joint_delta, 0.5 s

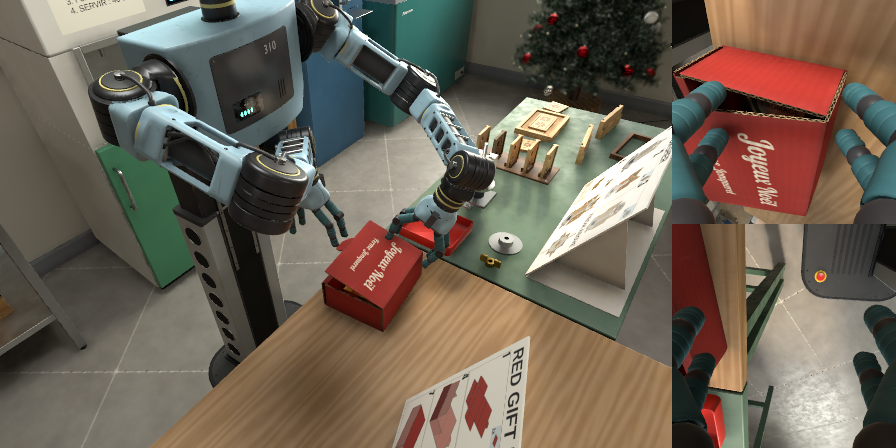R joints 79 3 -118 125 -122 79 128, 208 19 909, 12 1 -99, -99 -3 -12, 104, tips 19 -60 131, 19 60 131, -19 60 131, -19 -60 131. L joints 49 28 -65 81 -99 94 50, 411 93 903, -40 -22 -89, 91 2 -41, 75, tips 18 46 131, 19 -46 131, -19 -49 130, -19 47 131. Torso joints 801. Base. Camera 718 -563 1578, -47 60 -65, 82 57 -6

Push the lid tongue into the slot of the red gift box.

R509501499506508497502500t500500500i500500500m500500500r500501500 L500500500501499499500501t500500500i500500500m500503501r500499501 B500500500
